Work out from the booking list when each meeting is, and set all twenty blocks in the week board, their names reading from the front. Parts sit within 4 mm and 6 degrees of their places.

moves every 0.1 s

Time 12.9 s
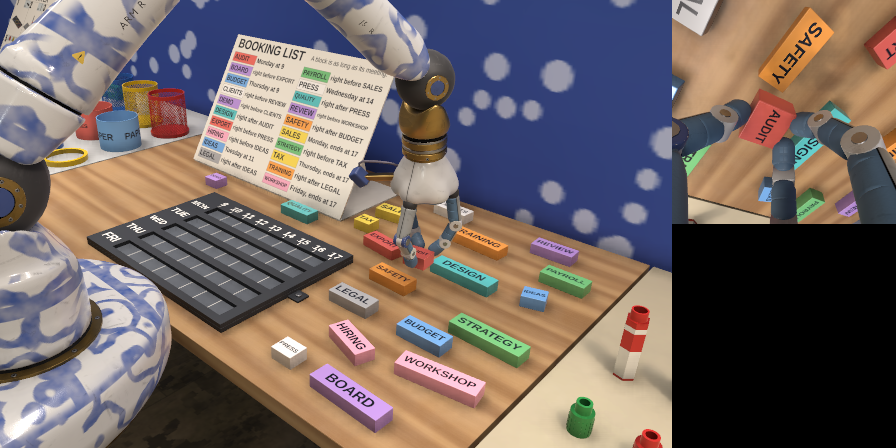C526 R528609455507599510559488580026t500465647i512507647m488507647e466499421

R460497530500502500500
R459499530
R459500530501502500500
R459501530
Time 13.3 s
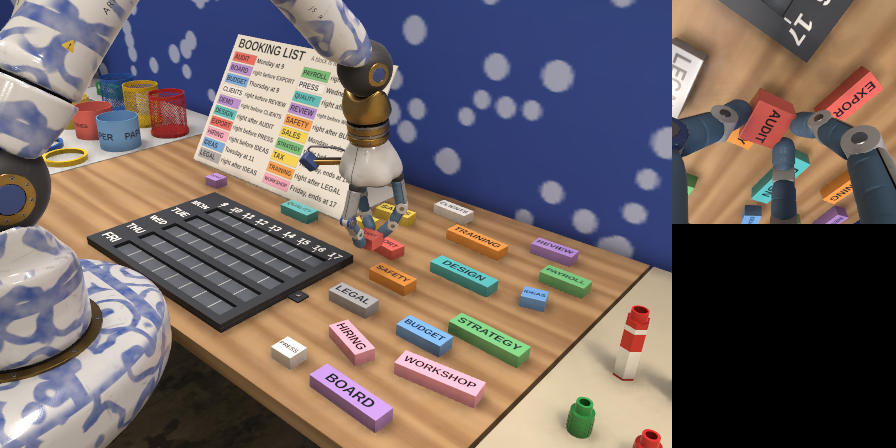C526 R513608467508599510561487578026t500465647i512507647m488507647e455494426

R459500530500501500500
R460500529500501501500
R461499530500502501500
R461500530
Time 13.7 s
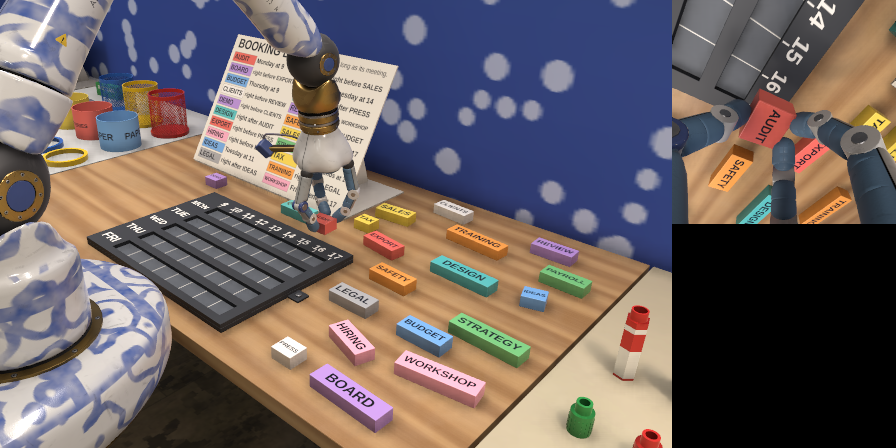C526 R493608481508599510563487576026t500465647i512507647m488507647e445493431

R460500530500501500500
R459500530501502500500
R460500529
R460501529501501500500
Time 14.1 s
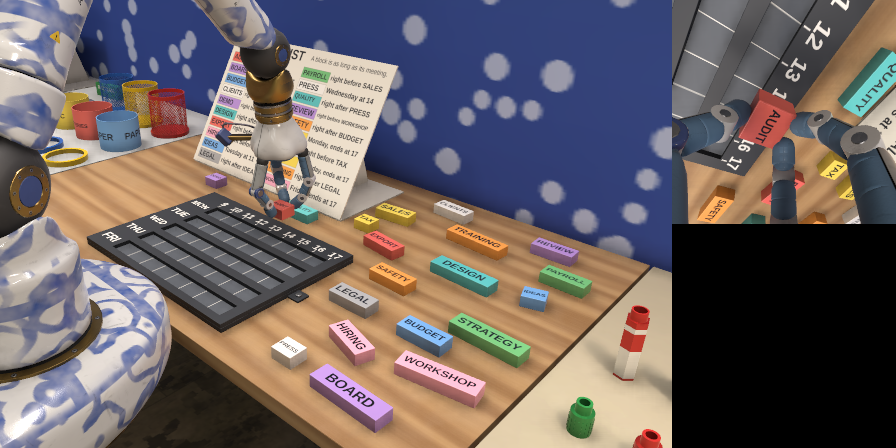C526 R475609494508599510565487575026t500465647i512507647m488506647e435493437

R461500529500501500500e474505514
R460499530500502500500
R459500530
R460501529501501500500
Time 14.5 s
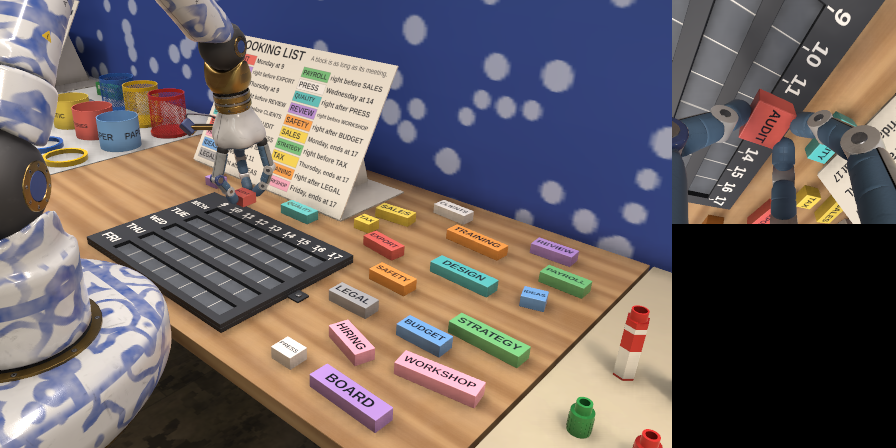C526 R460609506509599510566487574026t500465647i512507647m488506647e424496443

R463505527501501500500
R466510524
R477517516
R489521508
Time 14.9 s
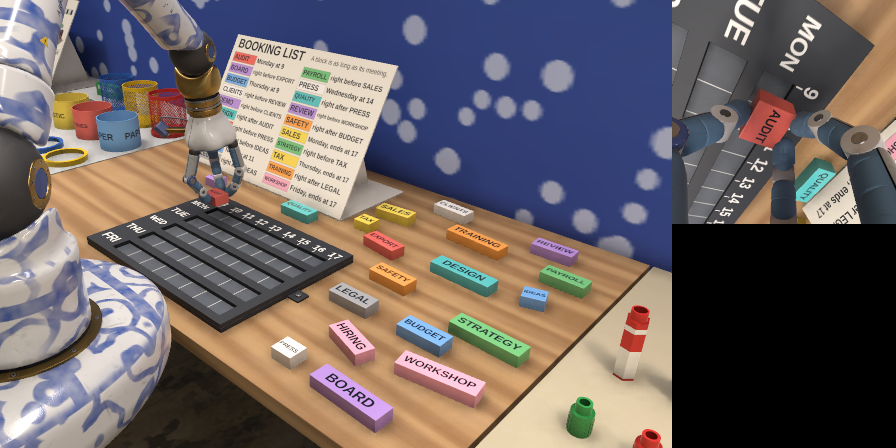C526 R446614516509599510567486573026t500465647i512507647m488506647e417501448

R496518503
R499512500
R500506500
hold
